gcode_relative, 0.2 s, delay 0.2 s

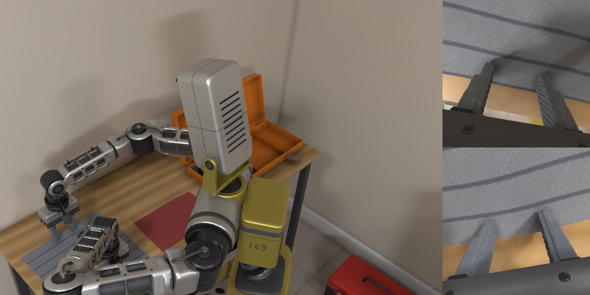R 545 -18 17, 0 0 -100, 51 86 0, 48. L 336 111 17, 0 0 -100, -51 -86 0, 48. Base. Camera -92 935 1208, 13 -78 -61, -98 -20 6

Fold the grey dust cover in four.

T1 G91 G1 X0.0 Y0.0 Z-2.9
T2 G91 G1 X0.0 Y0.0 Z-2.3
